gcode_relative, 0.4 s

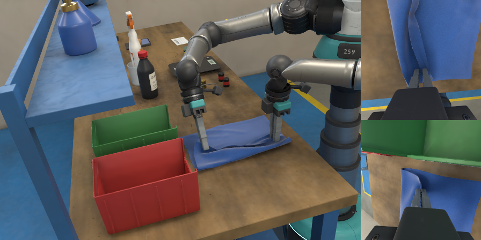R 457 -314 25, 32 34 -88, -60 -65 -47, 2. L 321 -147 17, -5 -5 -100, -67 -74 7, 8. Camera 1175 119 622, -70 -50 -51, -52 85 -12

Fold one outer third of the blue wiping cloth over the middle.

T1 G91 G1 X0.0 Y0.0 Z0.0 A0.0 B0.0 C0.0 S1.1
T2 G91 G1 X0.1 Y0.0 Z-4.5 A0.0 B0.0 C0.0 S9.2
